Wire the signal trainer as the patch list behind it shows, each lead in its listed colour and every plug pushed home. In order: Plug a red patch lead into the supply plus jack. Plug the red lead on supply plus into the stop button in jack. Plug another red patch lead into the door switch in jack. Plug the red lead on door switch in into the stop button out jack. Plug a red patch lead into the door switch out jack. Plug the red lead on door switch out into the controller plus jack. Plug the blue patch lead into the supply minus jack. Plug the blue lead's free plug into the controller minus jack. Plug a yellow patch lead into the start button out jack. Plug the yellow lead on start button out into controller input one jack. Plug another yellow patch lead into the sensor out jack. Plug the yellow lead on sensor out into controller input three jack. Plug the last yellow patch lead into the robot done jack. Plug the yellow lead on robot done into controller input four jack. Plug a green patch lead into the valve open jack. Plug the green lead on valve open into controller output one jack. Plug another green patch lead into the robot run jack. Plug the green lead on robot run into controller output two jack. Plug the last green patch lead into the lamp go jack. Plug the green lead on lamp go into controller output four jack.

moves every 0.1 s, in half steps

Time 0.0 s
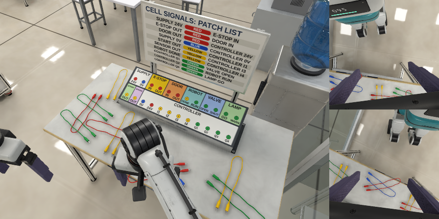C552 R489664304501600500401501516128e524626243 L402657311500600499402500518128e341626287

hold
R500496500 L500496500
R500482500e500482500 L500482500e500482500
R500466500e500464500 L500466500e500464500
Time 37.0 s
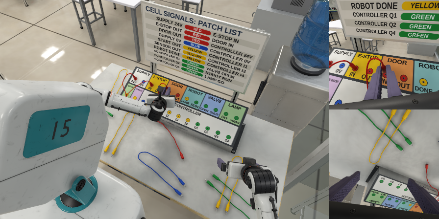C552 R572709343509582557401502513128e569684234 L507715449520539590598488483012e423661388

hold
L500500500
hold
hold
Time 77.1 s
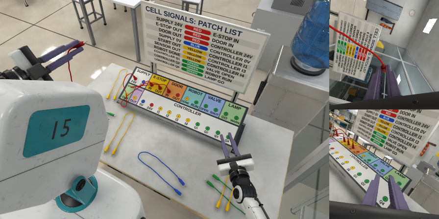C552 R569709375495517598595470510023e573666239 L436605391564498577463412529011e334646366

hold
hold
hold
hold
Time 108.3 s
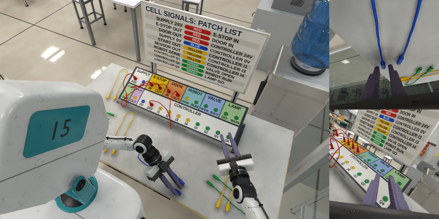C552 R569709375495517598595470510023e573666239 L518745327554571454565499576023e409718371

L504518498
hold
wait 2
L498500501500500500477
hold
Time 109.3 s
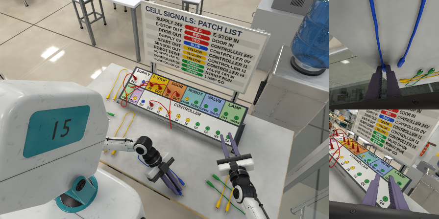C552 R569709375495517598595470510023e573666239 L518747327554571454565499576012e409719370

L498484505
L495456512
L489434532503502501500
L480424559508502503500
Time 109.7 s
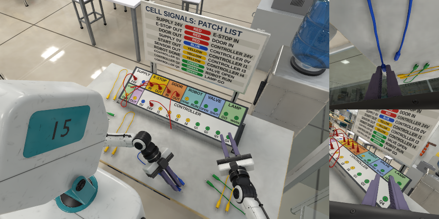C552 R569709375495517598595470510023e573666239 L516738331554571455565498576012e409715373

L471426581518502505500
L462436595529504506500
L460446604539506507500
L460450609548508512500
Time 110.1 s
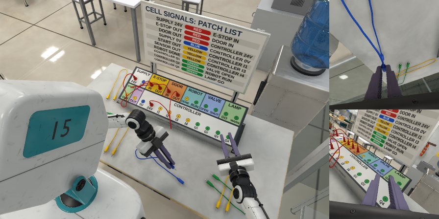C552 R569709375495517598595470510023e573666239 L509724351550581470568485572012e407701384

L459454612552508515500
L457460612552506515500
L457462615553506516500
L456462618552506519500
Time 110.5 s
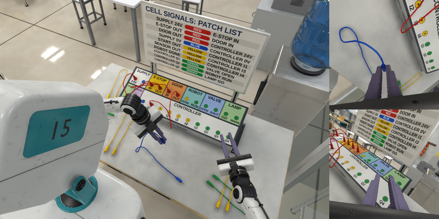C552 R569709375495517598595470510023e573666239 L499714375539592502574467559012e406684391

L456462618550504520500
L456464620550502520500
L457466621551502522500
L457470621552502524500
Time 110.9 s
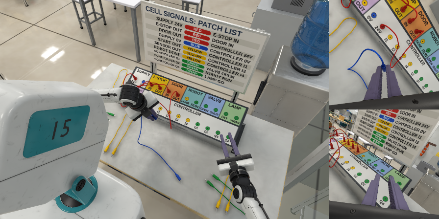C552 R569709375495517598595470510023e573666239 L490706401525590536581460542012e403672394

L455472621550500524500
L450470616548498525500
L449472614548496525500
L454476619546494526500
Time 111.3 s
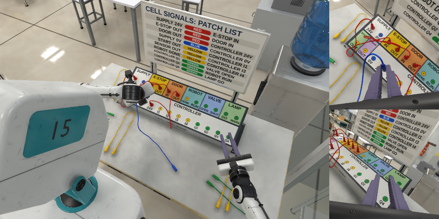C552 R569709375495517598595470510023e573666239 L479700427508574567589464529012e399665394

L458482623544492525500
L462488626538492523500
L468498616529494519500
L476512596519496511500e500502500
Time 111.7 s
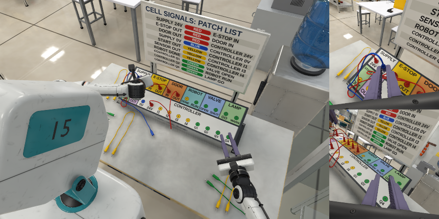C552 R569709375496517598595470510023e573666239 L471697454492552585593473525012e399664395

L489536572512498505500
L506566548
L515580530
L516568519
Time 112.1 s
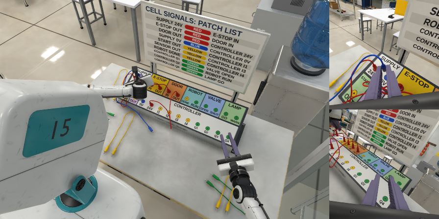C552 R569709375496518598595470510023e573666239 L470709466489547587593475525012e402669394

L513546509
L505520502
L502506499
hold
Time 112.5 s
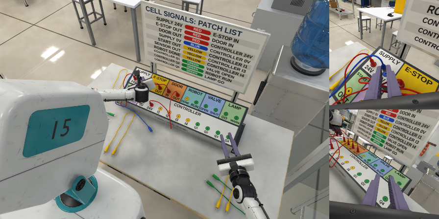C552 R569709375495517598595470510023e573666239 L472715467490548587593474525012e404672393

L500502500500500500500
hold
hold
hold
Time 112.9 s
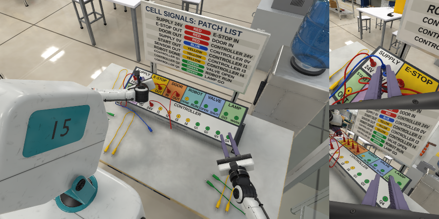C552 R569709375495517598595470510023e573666239 L472715467490548587593474524012e404672393

L502500499
L504506500
L508514503
L508518503
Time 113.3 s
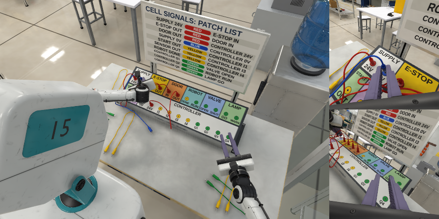C552 R569709375495517598595470510023e573666239 L472716468490548587593474525012e405673393

L508518503
L504516504
L506518504
L506514504
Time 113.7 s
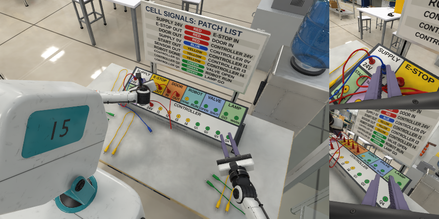C552 R569709375495517598595470510023e573666239 L473719468490547588593474525012e407674393

L505510502
hold
hold
L505516502
L506524504
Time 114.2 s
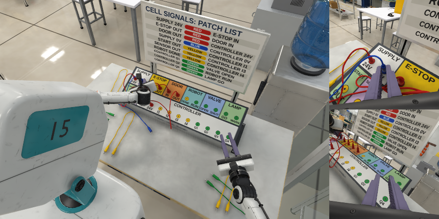C552 R569708375495517598595470510023e573666239 L473720469489546588593474525012e407675393

L508534507
L509542509
L508536507
L507534505
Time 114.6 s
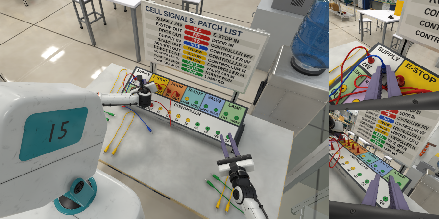C552 R569708375495517598595469510023e573666239 L473721469489544589593473525012e409676392

L505520502
L503508496
L503504496
hold
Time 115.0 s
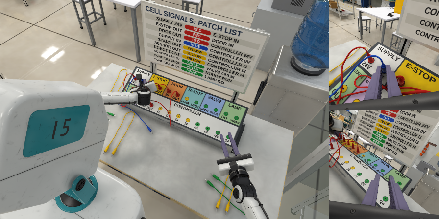C552 R569709375495517598595470510023e573666239 L473721469490547588593474525012e407675393

hold
hold
L503504496498502501515
L503504496498502501512
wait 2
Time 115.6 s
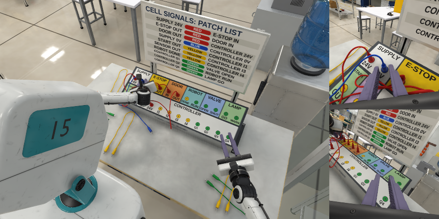C552 R569709375495517598595470510023e573666239 L473721469490547588594474524026e407675393

L504498496
L508484476
L512466452
L515450426495498498500e497468504
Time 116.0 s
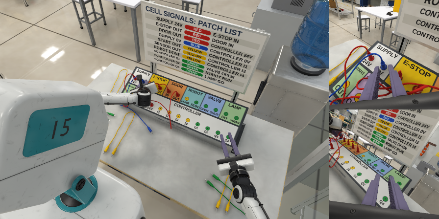C552 R569709375495517598595470510023e573666239 L475718463491548587594474524023e406674393

L513446409487498495500
L511466414469498491500
L505492428454498487500
L503508438446498486500
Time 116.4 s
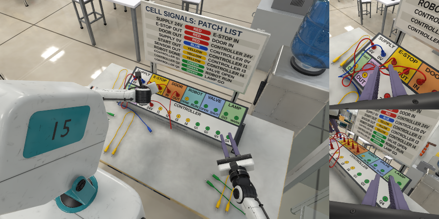C552 R569709375495517598595470510023e573666239 L477710445494566575592474530024e405668394

L504516440444498485500
L503522443446498485500
L502524445446498485500
L505526446446498485500
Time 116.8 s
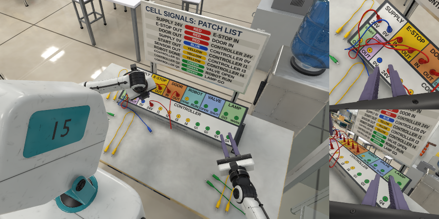C552 R569709375495517598595470510023e573666239 L478714433503591542588478541024e402669394

L507530445446500485500
L507534450446500485500
L506538453446498485500
L508538454448498485500
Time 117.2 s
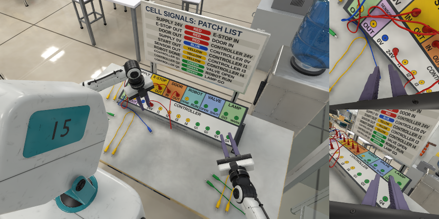C552 R569709375495517598595470510023e573666239 L479722422514599502586487550024e401675394

L509540455448500485500
L507552456448500485500
L506562459451498486500
L509560469469498491500
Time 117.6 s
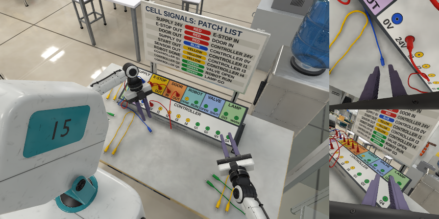C552 R569709375496518598595470510023e573666239 L481733413525590464585498553024e405684391

L508550480487500495500
L505528488
L501510497
hold
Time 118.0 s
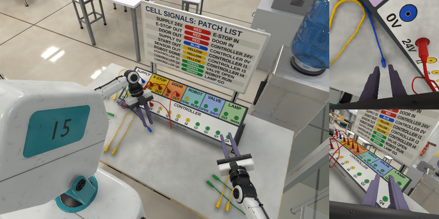C552 R569709375496517598595470510023e573666239 L482740410527587458585500553024e406688390

hold
L504518496499498498500
L508534489496498497500
L505536488497500499500
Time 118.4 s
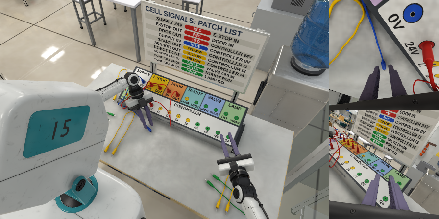C552 R569709375495517598595470510023e573666239 L483744409528586458584499554024e406690389

L502526495
L499516498
hold
hold
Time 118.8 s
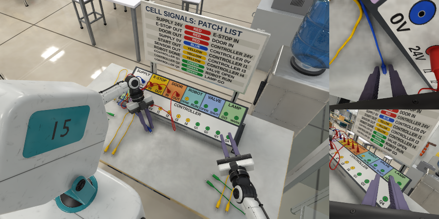C552 R569709375495517598595470510023e573666239 L483747409528586458584499554024e406692389

L500502500
L500502500498500501477
hold
hold
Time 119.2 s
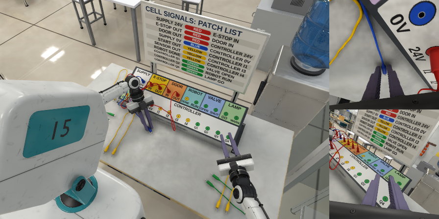C552 R569709375495517598595470510023e573666239 L483747409528586458584499554012e406692389

hold
L500496500
L498472501500500500500e493482508
L497446504504502500500
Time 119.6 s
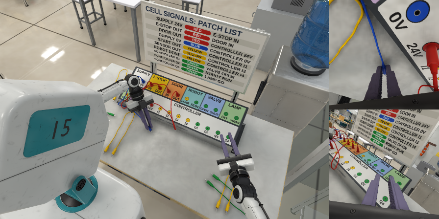C552 R569709375495517598595470510023e573666239 L483743409527587458584499554011e405690389

L495434509520504504500
L495434512537506506500
L492446515548508507500
L492458515551510508500
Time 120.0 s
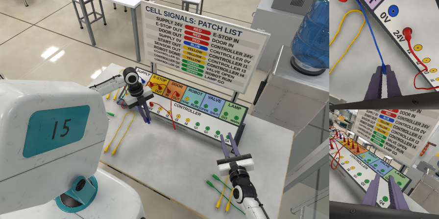C552 R569709375495517598595470510023e573666239 L481730411522596485587488547011e399683392

L490466516551510508500
L488468517551510508500
L487470520549510509500
L487470520549510509500
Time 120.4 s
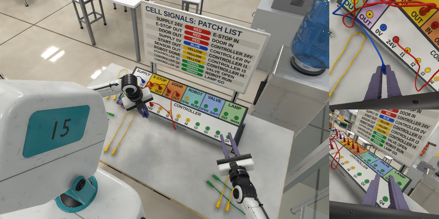C552 R569709375495517598595470510023e573666239 L479723415515596522592478534011e395678394

L488470521552508510500
L487472524552508510500
L486474525551510508500
L484478526551510508500
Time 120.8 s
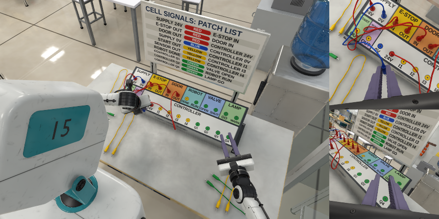C552 R569709375495517598595470510023e573666239 L476717419512581557595474517011e393675394

L485480528551508508500
L486480529551508508500
L485484532552510510500
L483488533552510510500
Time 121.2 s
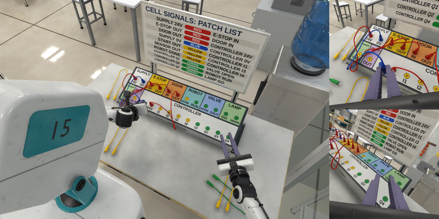C552 R569709375495517598595470510023e573666239 L473714426513554583597477500011e392674394

L486494534551508508500e491506500
L488502535551508508500e497510499
L494520541550508507500e503522496
L499538543543508506500
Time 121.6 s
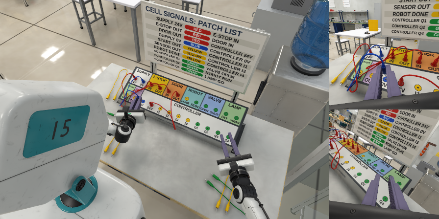C552 R569709375496517598595470510023e573666239 L470717434516520597598485487011e391677394

L504544536527506505500
L508542525
L506526513
hold
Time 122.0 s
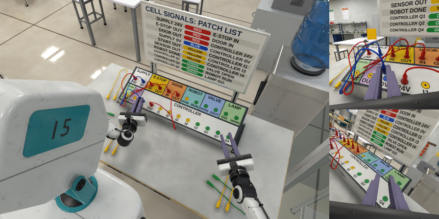C552 R569709375496517598595470510023e573666239 L471724439517513598598488484011e393683393

hold
L500500500500500500500
hold
L503506501
L504512504
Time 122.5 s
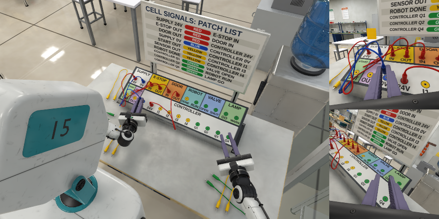C552 R569709375495517598595470510023e573666239 L472725439518513598598488484011e393683393

L504514504
L504516504
L505518506
L504522509
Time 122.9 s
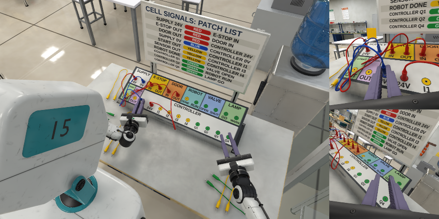C552 R569709375495517598595470510023e573666239 L473729440517513598598488484011e395685392

L506532513
L508542516
L506538513
L504532509
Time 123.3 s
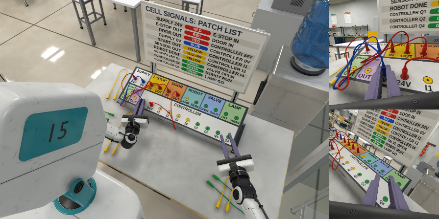C552 R569708375495517598595469510023e573666239 L473730441516508598598488485011e397688391

L502518504
L499504498
L499500498
hold
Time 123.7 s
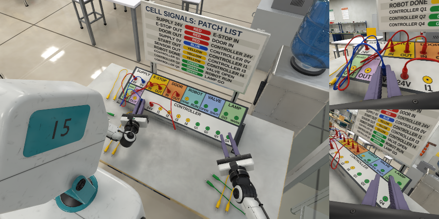C552 R569709375495517598595470510023e573666239 L473730441517513598598488484011e395686392

hold
hold
L499500498500500500514
L499500498500500500512
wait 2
